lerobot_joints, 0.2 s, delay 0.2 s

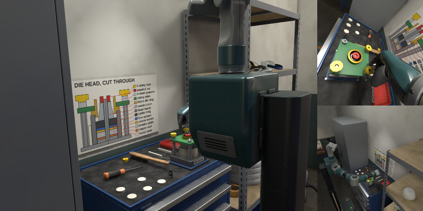R joints 102 75 -112 81 130 -66 -74, 511 -384 157, 0 0 -100, 38 93 0, 23, tips 14 21 124, 15 73 125, 6 43 74, -10 40 66, -22 39 59. Torso joints 850. Base. Camera -296 634 496, 69 -70 -16, -72 -70 -4
{"j1.pos": 102.1, "j2.pos": 74.7, "j3.pos": -111.9, "j4.pos": 80.7, "j5.pos": 130.3, "j6.pos": -66.1, "j7.pos": -73.6, "grip.pos": 24, "thumb_x.pos": 14.5, "thumb_y.pos": 20.6, "thumb_z.pos": 124.3, "index_x.pos": 14.8, "index_y.pos": 73.3, "index_z.pos": 125.0, "middle_x.pos": 6.4, "middle_y.pos": 43.3, "middle_z.pos": 73.8, "ring_x.pos": -9.8, "ring_y.pos": 40.1, "ring_z.pos": 65.8, "little_x.pos": -21.6, "little_y.pos": 39.4, "little_z.pos": 59.3, "t1.pos": 850.4, "forward.pos": 0.0, "left.pos": 0.0, "turn_left.pos": 0.0}

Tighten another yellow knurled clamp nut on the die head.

{"j1.pos": 99.2, "j2.pos": 57.1, "j3.pos": -113.8, "j4.pos": 59.3, "j5.pos": 134.0, "j6.pos": -97.9, "j7.pos": -121.0, "grip.pos": 24, "thumb_x.pos": 14.6, "thumb_y.pos": 20.6, "thumb_z.pos": 124.3, "index_x.pos": 14.7, "index_y.pos": 73.2, "index_z.pos": 125.0, "middle_x.pos": 6.3, "middle_y.pos": 43.5, "middle_z.pos": 74.1, "ring_x.pos": -9.8, "ring_y.pos": 40.0, "ring_z.pos": 66.0, "little_x.pos": -21.4, "little_y.pos": 39.4, "little_z.pos": 59.4, "t1.pos": 849.0, "forward.pos": -0.1, "left.pos": -0.1, "turn_left.pos": 0.0}
